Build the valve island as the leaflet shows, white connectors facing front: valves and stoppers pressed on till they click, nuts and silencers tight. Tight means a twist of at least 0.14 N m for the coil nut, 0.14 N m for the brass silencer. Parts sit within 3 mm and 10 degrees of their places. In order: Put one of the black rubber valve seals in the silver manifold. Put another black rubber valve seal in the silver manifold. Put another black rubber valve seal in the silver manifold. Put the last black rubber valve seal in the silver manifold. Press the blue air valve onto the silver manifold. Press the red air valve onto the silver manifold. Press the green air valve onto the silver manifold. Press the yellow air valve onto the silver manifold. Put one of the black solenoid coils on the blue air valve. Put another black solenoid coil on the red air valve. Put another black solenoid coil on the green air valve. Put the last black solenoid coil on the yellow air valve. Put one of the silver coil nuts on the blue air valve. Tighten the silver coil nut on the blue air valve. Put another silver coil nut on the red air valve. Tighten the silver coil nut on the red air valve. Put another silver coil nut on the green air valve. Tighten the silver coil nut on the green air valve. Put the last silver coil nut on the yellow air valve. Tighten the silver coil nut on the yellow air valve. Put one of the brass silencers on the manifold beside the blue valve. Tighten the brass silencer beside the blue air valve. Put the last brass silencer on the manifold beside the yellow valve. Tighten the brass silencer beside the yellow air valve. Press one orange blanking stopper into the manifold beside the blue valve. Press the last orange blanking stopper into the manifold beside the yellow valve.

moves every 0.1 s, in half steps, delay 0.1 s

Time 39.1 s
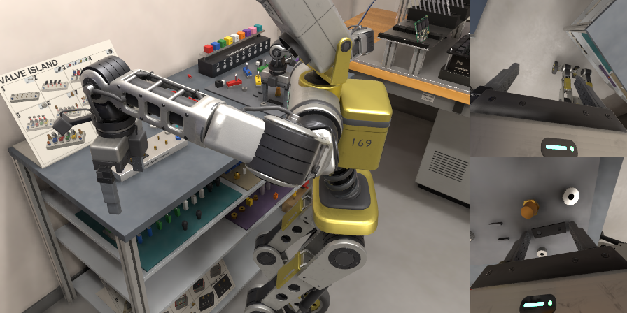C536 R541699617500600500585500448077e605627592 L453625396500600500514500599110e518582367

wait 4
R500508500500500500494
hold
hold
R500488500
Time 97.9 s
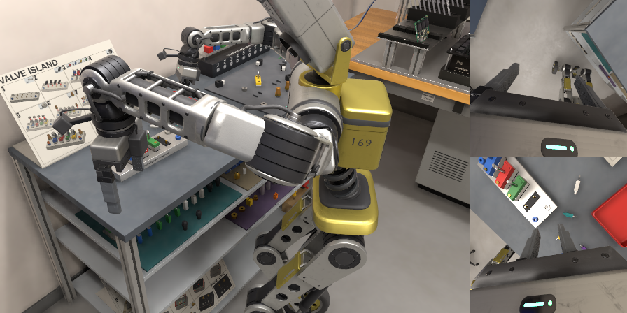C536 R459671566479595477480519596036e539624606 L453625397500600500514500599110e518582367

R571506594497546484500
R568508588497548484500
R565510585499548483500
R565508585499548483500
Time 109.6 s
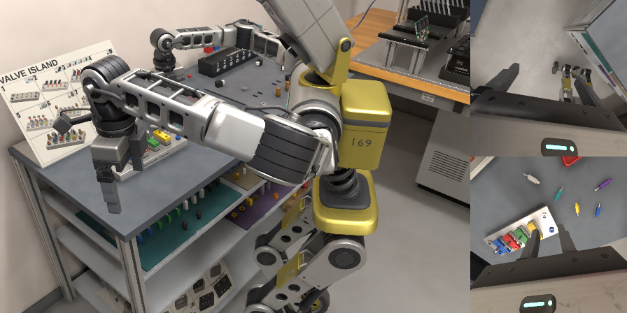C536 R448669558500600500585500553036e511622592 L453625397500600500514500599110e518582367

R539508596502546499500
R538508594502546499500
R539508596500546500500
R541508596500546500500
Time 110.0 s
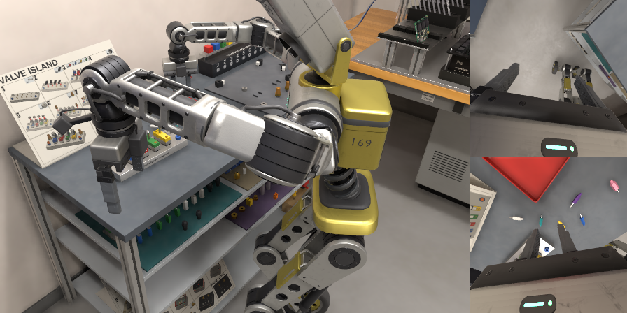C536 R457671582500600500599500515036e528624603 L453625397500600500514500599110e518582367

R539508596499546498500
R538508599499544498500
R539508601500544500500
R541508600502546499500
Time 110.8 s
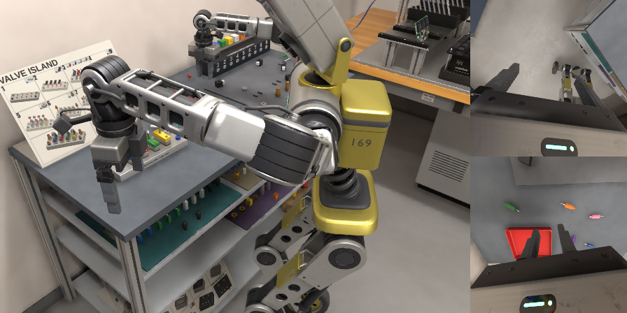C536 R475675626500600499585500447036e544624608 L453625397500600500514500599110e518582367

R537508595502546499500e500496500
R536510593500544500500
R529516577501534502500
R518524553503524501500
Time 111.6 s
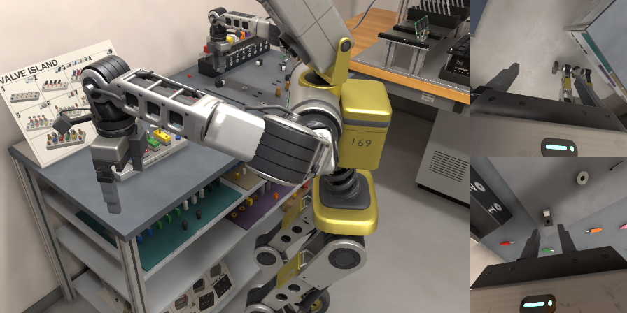C536 R484682652500600500556500417036e540625607 L453625397500600500514500599110e518582367

hold
hold
hold
R498516501500504500500
R499534503500506500500
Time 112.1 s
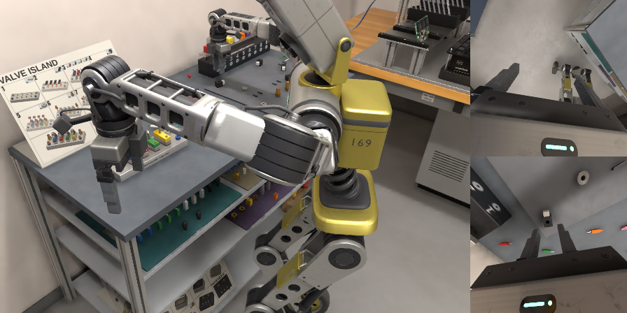C536 R484682652500600500556500417036e540625607 L453625397500600500514500599110e518582367

R499550503500506500500
R499556503500506500500
R498546501
R497530499
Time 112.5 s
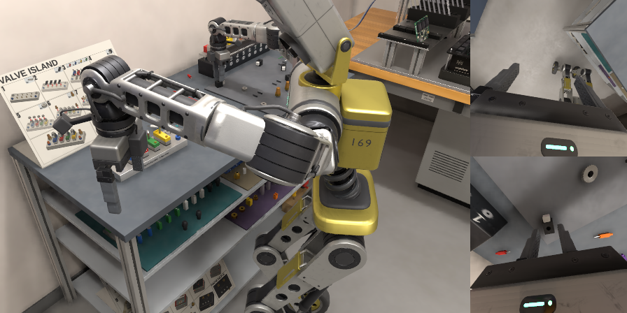C536 R484692652500600500552500415036e538629606 L453625397500600500514500599110e518582367

R500514500
hold
hold
R500500500500500500480
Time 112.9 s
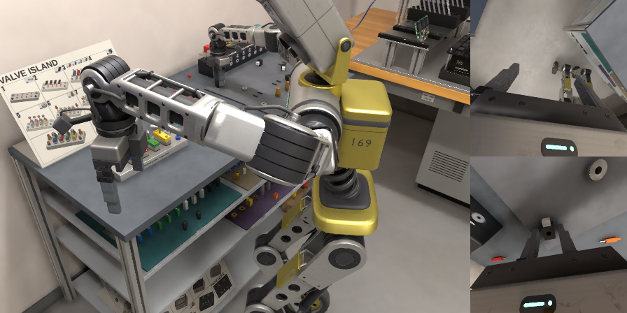C536 R484696652500600500552500415036e537630606 L453625397500600500514500599110e518582367

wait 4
R500500500500500500494
hold
hold
R500480500
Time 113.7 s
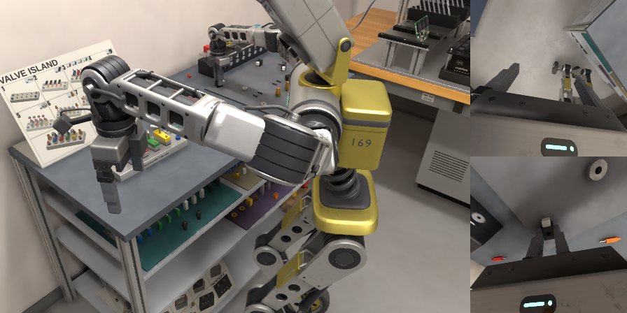C536 R484696652500600500552500415021e537630606 L453625397500600500514500599110e518582367

R498456496500498500500
R494430487500486500500
R486420473500470500500
R475444452500446500500
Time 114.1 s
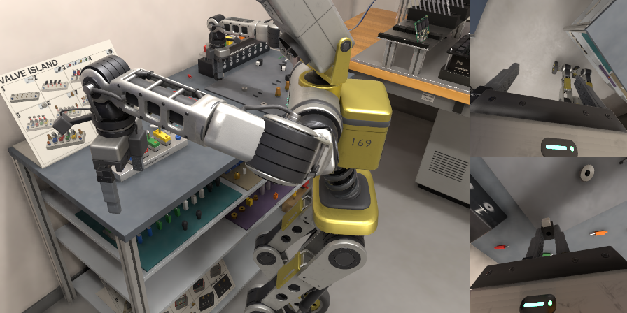C536 R482683649500600500562500421021e541626607 L453625397500600500514500599110e518582367

R466476432500428500500
R462492423499420498500
R462494421499418498500
R462492421498418501500
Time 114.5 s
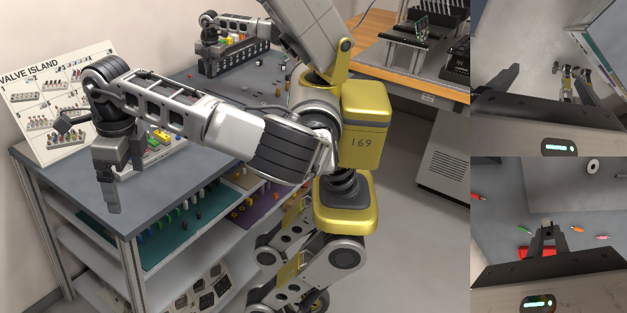C536 R476679635500600500592500462021e542625607 L453625397500600500514500599110e518582367

R462492423498420501500
R460494422500420500500
R458494422500420500500e473494494
R461492423500420500500
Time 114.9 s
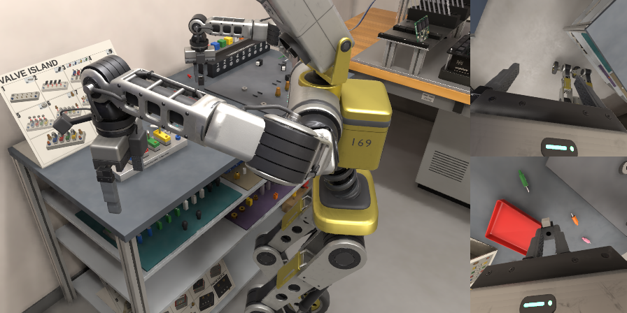C536 R467678618500600501597500523021e539625606 L453625397500600500514500599110e518582367

R461490423498420501500
R461492423497418499500
R459492424500418500500
R459492424500420500500
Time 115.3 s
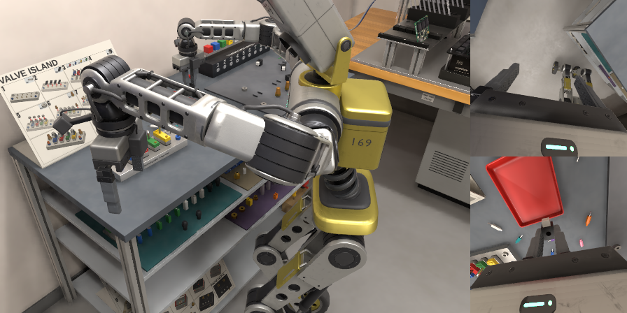C536 R458676601500600500565500576021e531624604 L453625397500600500514500599110e518581367

R459492424500420500500
R459492426498420501500
R461494430498420501500
R463494429500420500500e453492472
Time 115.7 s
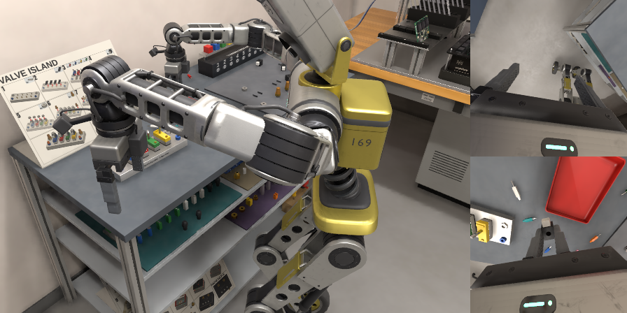C536 R449674582500600500501500600021e519625598 L453625397500600500514500599110e518581367

R461494425500418500500e449488468
R458494422500418500500
R458494422501420502500
R459490424499420503500
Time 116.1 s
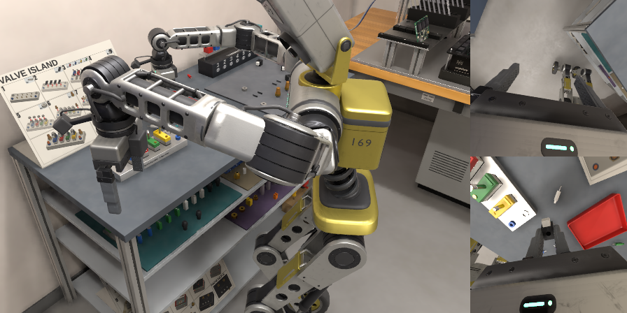C536 R440673565500600500442500582021e507623589 L453625397500600500514500599110e518582367

R461488425498420501500
R463490424500418500500
R465492424500418500500
R465494424500420500500
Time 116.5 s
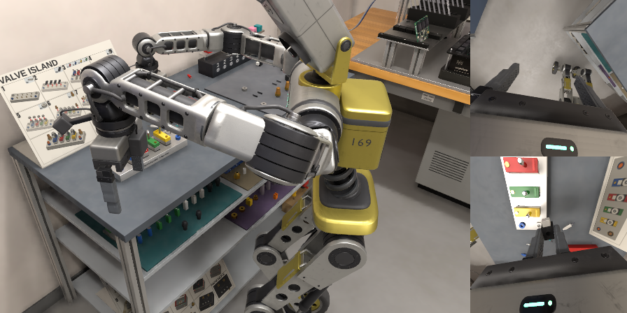C536 R432671550500600500408500539021e499622581 L453625397500600500514500599110e518581367

R463492424500420500500
R461490425501418502500
R461490423499418503500
R462492423498418501500
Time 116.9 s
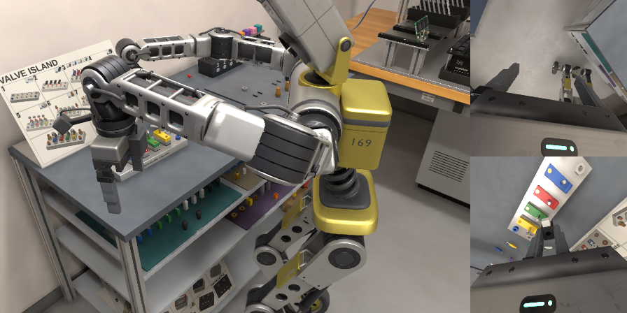C536 R424669533500600500402500478021e490621566 L453625397500600500514500599110e518581367

R464494426500420500500
R469504439501434502500
R477516456501452502500
R486524478500474500500
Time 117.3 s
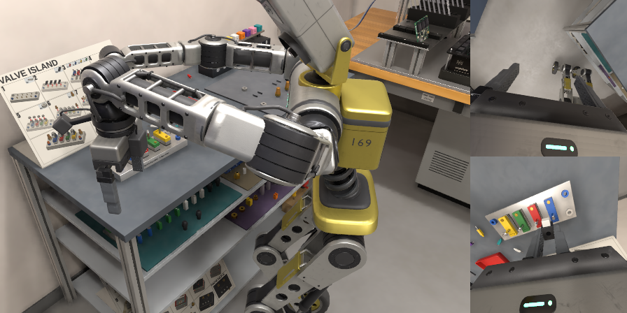C536 R417669518500600500427500431021e484619547 L453625397500600500514500599110e518581367

R495524493
R498514501
hold
hold
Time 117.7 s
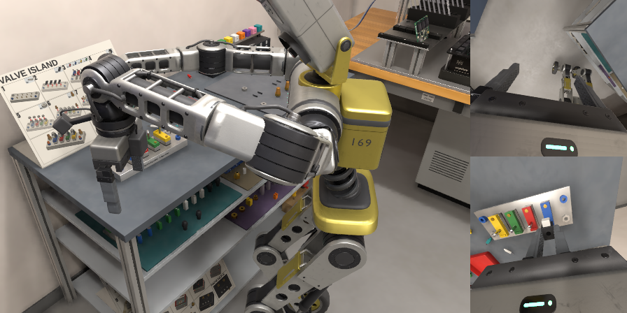C536 R416673516500600500433500426021e484621541 L453625397500600500514500599110e518581367

R500500500500498500500
hold
hold
R501510497
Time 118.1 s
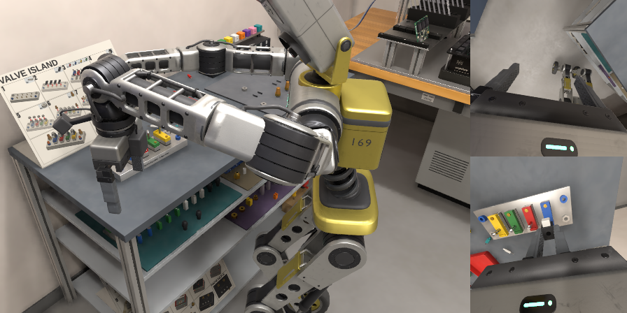C536 R416673516500600500433500425021e484621541 L453625397500600500514500599110e518581367

R503522497
R502522499
R500516500
R500508500
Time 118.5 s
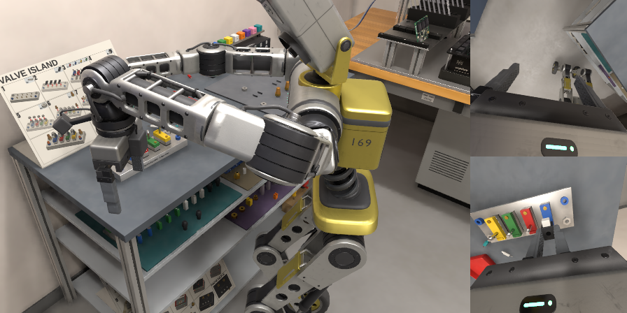C536 R416677516500600500433500426021e484624542 L453625397500600500514500599110e518582367

hold
hold
R500516500
R500530500
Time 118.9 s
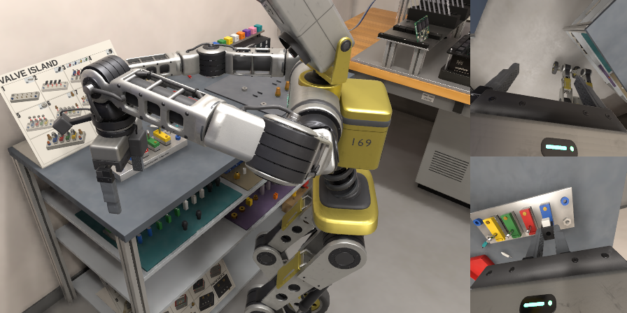C536 R416678516500600500433500426021e484624542 L453625397500600500514500599110e518582367

R502536499
R500536500
R500512500
hold
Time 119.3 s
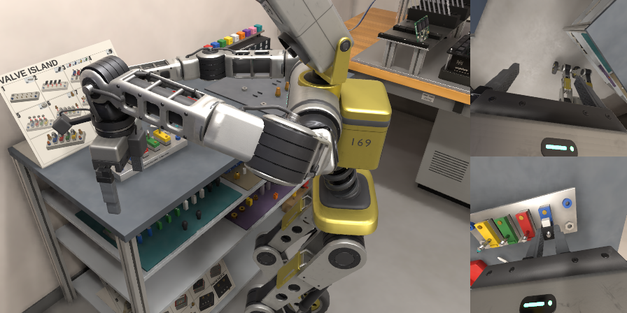C536 R416684516500600500433500426021e484627542 L453625397500600500514500599110e518582367

hold
hold
R500500500500498500515
R500500500500498500508
R500500500500500500500
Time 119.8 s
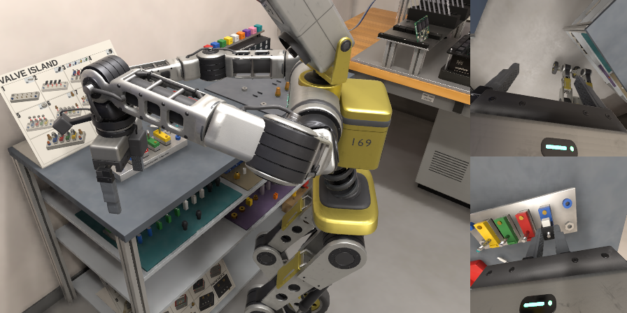C536 R416684516500600500434500425034e484627542 L453625397500600500514500599110e518582367

hold
hold
hold
R502480499
R503456501500502500500
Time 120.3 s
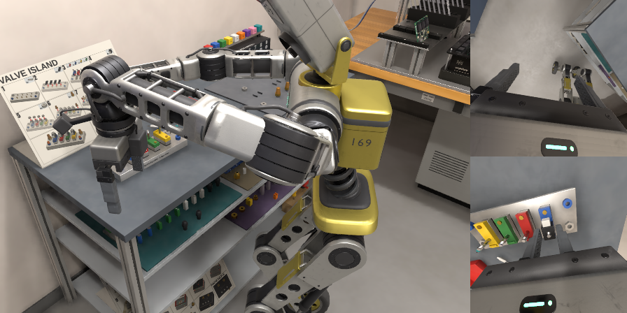C536 R416684516500600500434500425029e484626542 L453625397500600500514500599110e518582367

R509432511500508500500
R521424524500518500506
R543450549500532500500
R562482567500544500500
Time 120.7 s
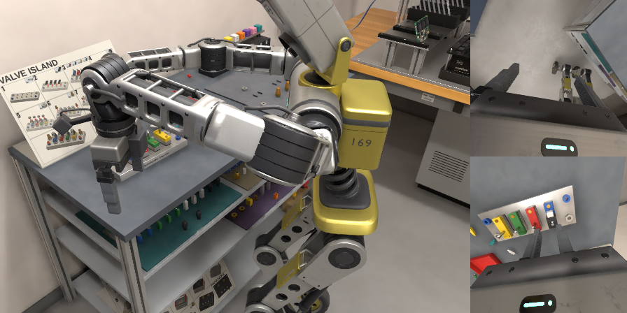C536 R420670519500600500426500432035e486620554 L453625397500600500514500599110e518582367

R573498578499550498500
R579502577499554498500
R582504578499556498500
R580506581499556498500
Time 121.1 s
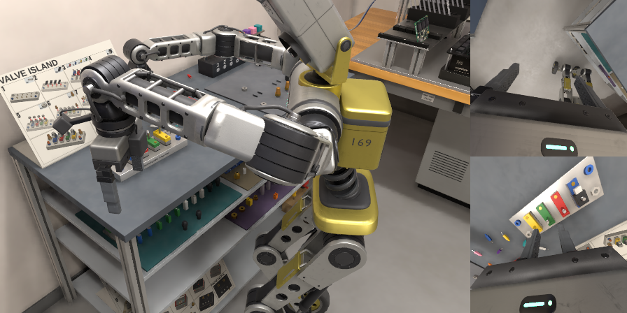C536 R436669536499600500406499465035e498621579 L453625397500600500514500599110e518582367

R578508584499556498500
R578508584499556498500
R579508582499556498500
R579506582501554497500
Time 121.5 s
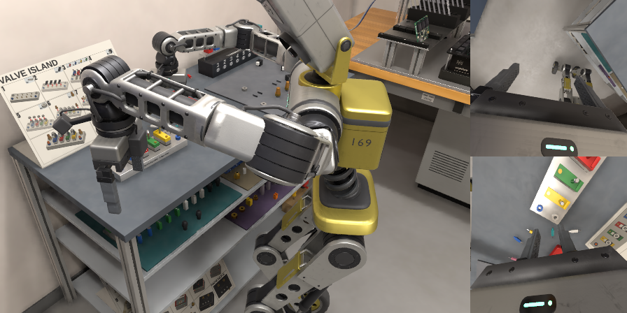C536 R451670553499600500400499502035e511622592 L453625397500600500514500599110e518582367

R576506581501554497500
R575508579499556498500
R577510578500556500500
R578510580500554500500
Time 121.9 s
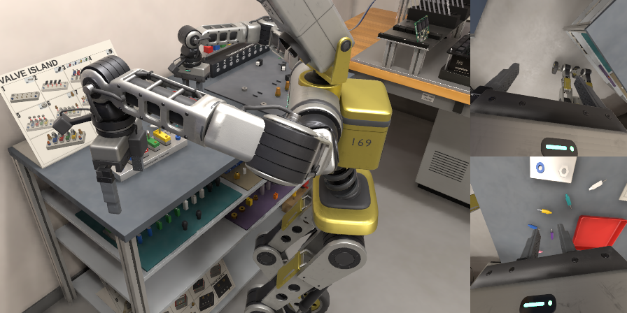C536 R468671571500600500410500543035e532623604 L453625397500600500514500599110e518582367

R578506580499554498500
R576502581499554498500
R574502581502554499500
R573502579502554499500
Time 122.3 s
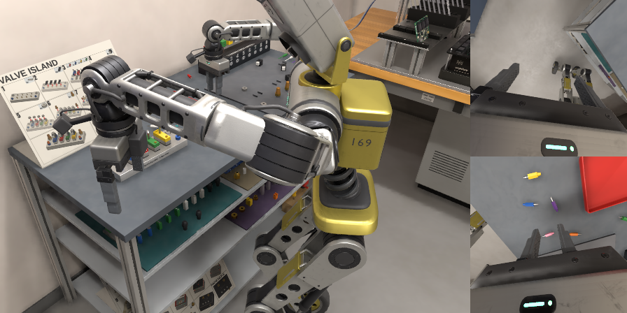C536 R485672589500600500436500576035e554623609 L453625397500600500514500599110e518582367

R575502579499554498500
R577504578499554498500
R577506578500554500500e574500484
R575508579500554500500e568502482
